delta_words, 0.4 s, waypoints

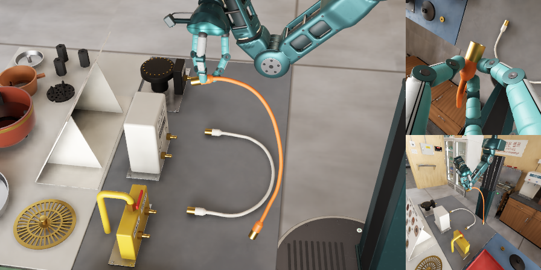R -16 831 1072, -7 87 -48, 31 48 82, 18, tips 0 -21 157, 12 7 156, -15 9 156. Base. Camera 2070, -2 69 72, 100 3 0

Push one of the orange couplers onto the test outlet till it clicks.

R right 0 tipaway 0 close 15t500531484i485491492m513493494 B500500500
